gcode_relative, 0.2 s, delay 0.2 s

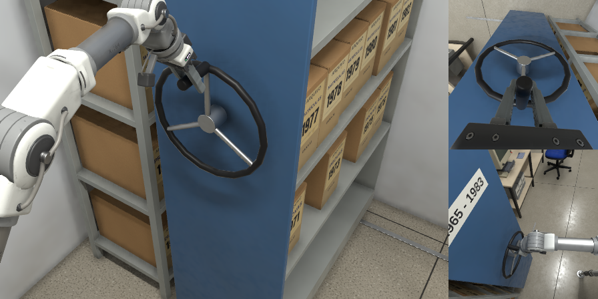R 446 545 682, 36 35 -87, -70 71 0, 26. Camera 335 -364 1280, 14 75 -65, 98 -20 -1

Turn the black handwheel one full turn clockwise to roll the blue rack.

G91 G1 X10.9 Y-10.6 Z-1.0 A0.0 B0.0 C0.0 S23.0
